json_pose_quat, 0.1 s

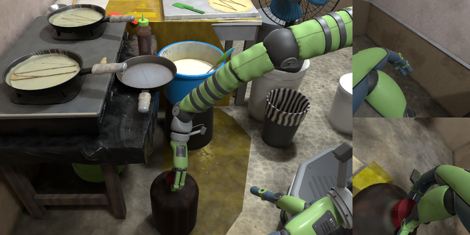R 736 -129 295, 23 0 -97, -5 100 -2, 60, tips 16 4 146, 23 79 144, 6 79 144. L 613 245 685, 70 -42 -58, -55 -83 -5, 118, tips 15 27 141, 23 -110 144, 6 -110 144. Camera 732 507 1164, 0 -74 -67, -100 1 0
{"right": {"position": [0.736, -0.129, 0.295], "rotation": [0.118, -0.028, 0.993, -0.006], "gripper": 0.060, "thumb": [0.016, 0.004, 0.146], "index": [0.023, 0.079, 0.144], "middle": [0.006, 0.079, 0.144]}, "left": {"position": [0.613, 0.245, 0.685], "rotation": [0.110, 0.847, -0.266, 0.447], "gripper": 0.118, "thumb": [0.015, 0.027, 0.141], "index": [0.023, -0.110, 0.144], "middle": [0.006, -0.110, 0.144]}}

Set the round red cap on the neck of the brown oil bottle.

{"right": {"position": [0.736, -0.129, 0.292], "rotation": [0.118, -0.028, 0.993, -0.004], "gripper": 0.045, "thumb": [0.016, 0.015, 0.148], "index": [0.022, 0.071, 0.142], "middle": [0.006, 0.074, 0.143]}, "left": {"rotation": [0.110, 0.847, -0.266, 0.448]}}
